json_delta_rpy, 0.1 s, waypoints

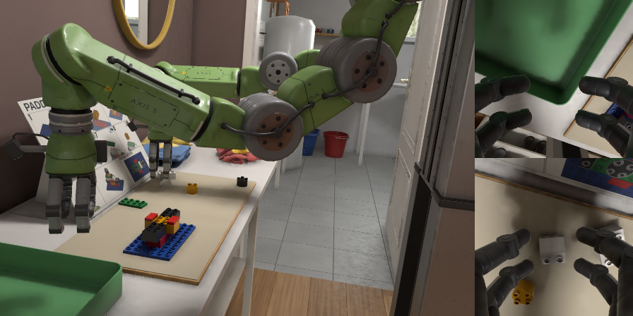R 597 -150 56, 0 0 -100, 28 -96 0, 44, tips 19 -30 146, 18 30 147, -18 29 147, -18 -30 146. L 521 410 136, 0 0 -100, 41 -91 0, 42, tips 19 29 131, 18 -29 131, -18 -29 131, -18 29 131. Base. Camera 166 985 433, 18 -95 -26, -98 -20 6

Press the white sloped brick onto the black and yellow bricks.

{"right": {"position": {"x": 0.4, "y": 2.1, "z": -16.0}, "rotation": {"roll": 0.2, "pitch": -0.4, "yaw": 3.5}, "grip": 0.30, "thumb": {"thumb_x": 0.0, "thumb_y": 5.0, "thumb_z": 0.0}, "index": {"index_x": 0.0, "index_y": -6.0, "index_z": 0.0}, "middle": {"middle_x": 0.0, "middle_y": -5.0, "middle_z": 0.0}, "ring": {"ring_x": 0.0, "ring_y": 5.0, "ring_z": 0.0}}, "left": {"position": {"x": 0.1, "y": 0.2, "z": -0.1}, "rotation": {"roll": -0.1, "pitch": 0.2, "yaw": -0.8}, "thumb": {"thumb_x": 0.0, "thumb_y": -0.7, "thumb_z": 0.1}, "index": {"index_x": 0.0, "index_y": 0.7, "index_z": 0.0}, "middle": {"middle_x": 0.0, "middle_y": 0.2, "middle_z": -0.2}, "ring": {"ring_x": 0.0, "ring_y": -0.2, "ring_z": -0.1}}, "base": {"forward": 0.1, "left": -0.3, "turn_left": 0.0}}
